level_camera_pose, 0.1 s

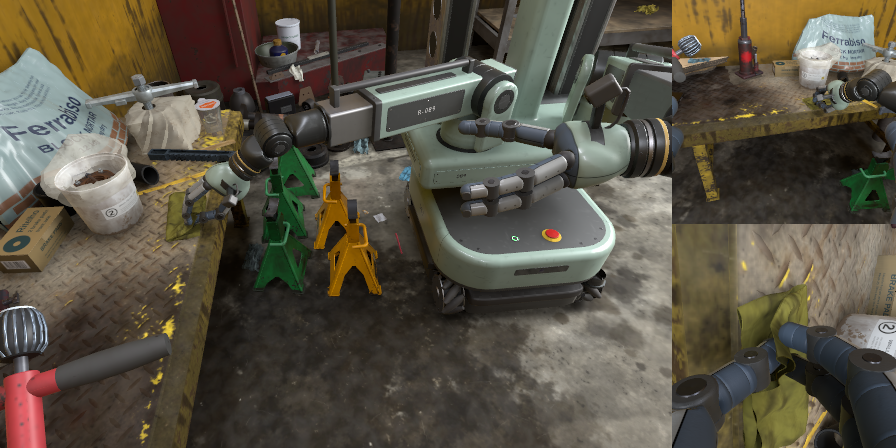R -319 541 620, -76 62 -20, -60 -78 -16, 0, tips 0 -7 147, 12 5 148, -12 5 148. L 147 265 388, -96 18 20, 20 0 98, 126, tips 0 75 145, 12 -74 147, -12 -74 147. Camera 1024, -3 68 73, 100 4 0
R420635405424562480440422484000t500500500i500500500m500500500 L537566347404518520520500598126t500500500i500500500m500500500

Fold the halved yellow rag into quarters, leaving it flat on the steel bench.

R420637404430569482433428483000t500515493i500489495m500486494
